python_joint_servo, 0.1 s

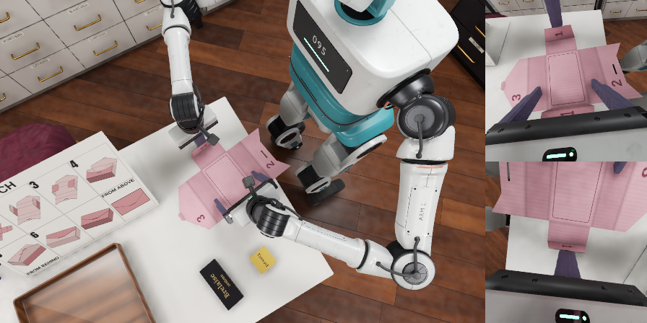R joints 76 22 -87 92 -103 88 -29, 456 -68 855, 0 -1 -100, 99 16 0, 0. L joints 44 53 -57 111 -97 63 -35, 427 112 858, 9 -57 -81, -99 -16 0, 128. Torso joints 374. Base. Camera 482 313 1793, -11 -27 -95, -88 48 -3
right.servo_j([1.327, 0.389, -1.522, 1.612, -1.802, 1.544, -0.513])
right.gripper.move(0.000)
left.servo_j([0.765, 0.922, -1.003, 1.942, -1.692, 1.102, -0.617])
left.gripper.move(0.128)
torso.move(0.374)
base.move(0.000, 0.000, 0.000)

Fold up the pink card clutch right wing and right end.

right.servo_j([1.330, 0.385, -1.513, 1.615, -1.791, 1.542, -0.512])
left.servo_j([0.758, 0.918, -1.011, 1.935, -1.703, 1.095, -0.622])
